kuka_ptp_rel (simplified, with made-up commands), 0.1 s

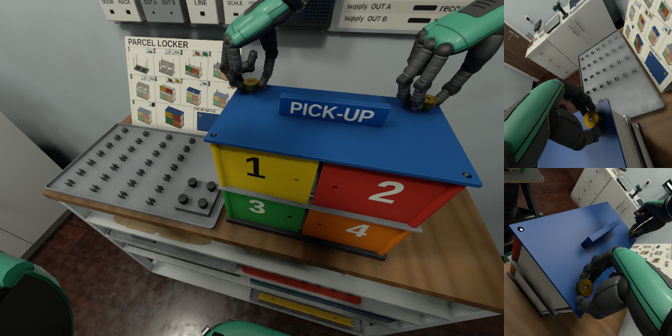R joints 117 42 -96 72 138 -93 -76, 514 -161 291, 0 0 -100, -37 93 0, 27, tips 15 24 124, 24 65 126, 6 67 125, -10 40 66, -21 39 59. L joints 138 11 -125 75 115 -112 146, 517 134 293, 0 0 -100, 19 -98 0, 26, tips 15 -25 124, 24 -67 125, 6 -66 126, -10 -40 66, -21 -39 59. Torso joints 228. Base. Head 15 40. Camera 143 23 477, 64 20 -74, 26 -96 -4

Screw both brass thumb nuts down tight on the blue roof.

R: PTP_REL {A1 -0.02, A2 -0.01, A3 0.00, A4 -0.05, A5 0.00, A6 -0.02, A7 -0.04}
R: GRIP(19.5)
R: SET_thumb({thumb_x 0.0, thumb_y -1.4, thumb_z 0.0})
R: SET_middle({middle_x 0.0, middle_y -1.6, middle_z 0.0})
L: PTP_REL {A1 -0.03, A2 -0.05, A3 0.00, A4 -0.07, A5 0.00, A6 -0.01, A7 -0.02}
L: GRIP(8.9)
L: SET_thumb({thumb_x 0.0, thumb_y -1.6, thumb_z 0.0})
L: SET_index({index_x 0.3, index_y 1.5, index_z 0.0})
L: SET_middle({middle_x 0.0, middle_y -1.0, middle_z -0.3})
